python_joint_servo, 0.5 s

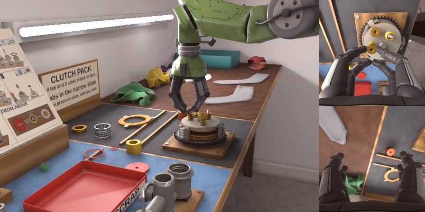R joints 21 -26 88 43 132 132 14, 455 -338 141, 1 0 -100, -12 99 0, 126, tips 18 -74 147, 18 74 147, -18 74 147, -18 -74 147. L joints -37 -26 96 25 38 -116 65, 404 -44 110, 0 0 -100, -98 19 0, 19, tips 18 16 147, 18 -18 147, -18 -8 144, -18 8 144. Torso joints 783. Base. Camera 247 833 391, 25 -92 -29, -96 -26 -1
right.servo_j([0.359, -0.446, 1.530, 0.745, 2.303, 2.300, 0.249])
right.gripper.move(0.126)
right.move_thumb(0.018, -0.074, 0.147)
right.move_index(0.018, 0.074, 0.147)
right.move_middle(-0.018, 0.074, 0.147)
right.move_ring(-0.018, -0.074, 0.147)
left.servo_j([-0.642, -0.461, 1.682, 0.428, 0.671, -2.023, 1.126])
left.gripper.move(0.019)
left.move_thumb(0.018, 0.016, 0.147)
left.move_index(0.018, -0.018, 0.147)
left.move_middle(-0.018, -0.008, 0.144)
left.move_ring(-0.018, 0.008, 0.144)
torso.move(0.783)
base.move(0.000, 0.000, 0.000)

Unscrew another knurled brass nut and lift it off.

right.servo_j([0.359, -0.447, 1.538, 0.743, 2.298, 2.308, 0.243])
left.servo_j([-0.620, -0.488, 1.682, 0.509, 0.719, -2.102, 1.017])
left.gripper.move(0.004)
left.move_thumb(0.018, 0.009, 0.144)
left.move_index(0.018, -0.007, 0.143)
left.move_middle(-0.018, -0.007, 0.144)
left.move_ring(-0.018, 0.008, 0.143)
torso.move(0.780)
